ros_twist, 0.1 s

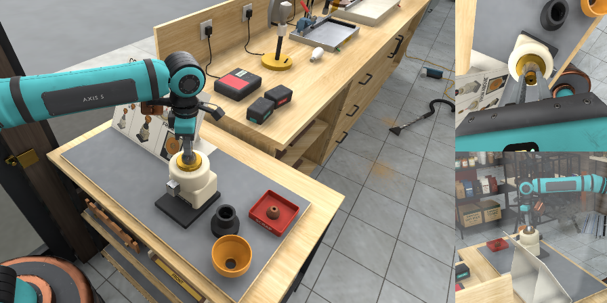R 561 -432 246, 0 0 -100, -89 -45 0, 22. Camera 60 -781 807, 66 30 -69, 45 -89 4

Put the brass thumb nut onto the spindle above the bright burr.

twist: {linear: {x: 0.001, y: 0.002, z: -0.004}, angular: {x: 0.00, y: 0.00, z: 0.00}}
gripper: {position: 0.011}
